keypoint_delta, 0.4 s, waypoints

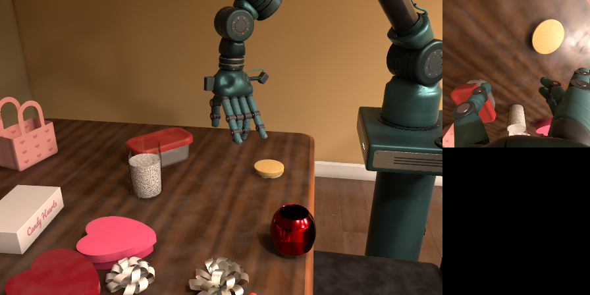R 9 394 998, -7 100 -4, 53 0 -84, 92, tips 0 -57 145, 35 100 131, 12 52 147, -12 52 147, -35 98 134. Camera 508, -1 41 91, 100 2 0

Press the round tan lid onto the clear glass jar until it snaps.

R606535475496500502495500491t500501500i500503497m500502500r500502500l500505495
